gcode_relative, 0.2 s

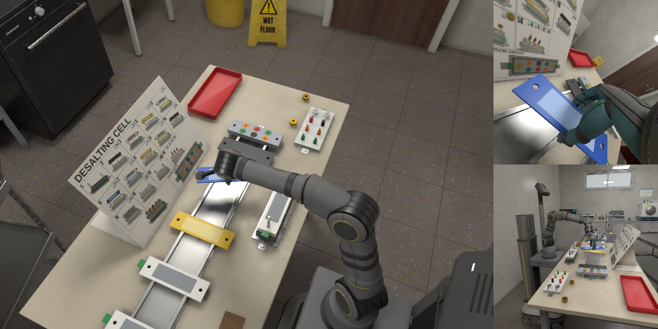R 507 -185 109, 1 -1 -100, 40 -92 1, 51, tips 11 6 105, 19 70 106, 4 70 105. Base. Camera 190 391 1033, 24 -54 -80, -92 -40 0

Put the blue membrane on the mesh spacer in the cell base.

G91 G1 X-14.4 Y0.5 Z11.8 A0.0 B0.5 C8.3 S36.5
